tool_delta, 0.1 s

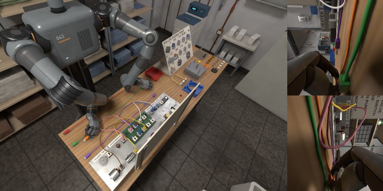R -275 842 311, -46 59 -67, 69 -24 -68, 1, tips 14 34 123, 25 59 125, 6 44 70, -13 40 62. L 114 842 747, 55 59 59, -81 24 53, 1, tips 15 -34 123, 25 -59 125, 6 -44 70, -13 -40 62. Base. Camera 858, 6 79 60, 100 -8 0

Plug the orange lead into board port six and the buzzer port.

R500500500500500500499t504514496i499486495m500500498r500500498 L500500500500500500499t504488496i499514495m500500497r500500497 B500500500
